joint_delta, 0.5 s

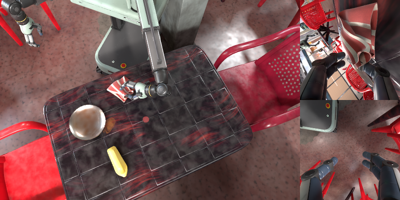R joints 13 103 58 0 -103 -24, 506 -270 850, 0 1 -100, 98 20 0, 60, tips 0 -39 146, 12 38 147, -12 38 147. L joints 34 82 186 57 -106 -142, 586 297 785, 17 -86 -47, 46 49 -74, 22, tips 0 20 145, 12 -19 147, -12 -19 146. Torso joints 478. Camera 939 591 1860, -31 -13 -94, -38 92 0

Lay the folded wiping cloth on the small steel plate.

R500500500500500500501t500500500i500500500m500500500 L500508499502496507501t500500500i500500500m500500500
